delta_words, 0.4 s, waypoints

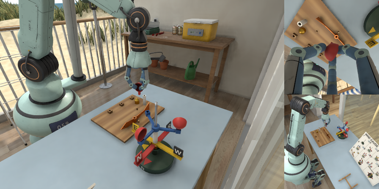R -19 300 580, -3 100 0, -40 -2 -92, 19, tips 0 -22 146, 12 10 144, -13 10 144. Base. Camera 1240, -1 51 86, 100 2 0

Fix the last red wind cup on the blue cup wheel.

R right 20 up 25 near 79 tipnear 2 cw 35 close 14t500506498i500498500m500497500 B500500500
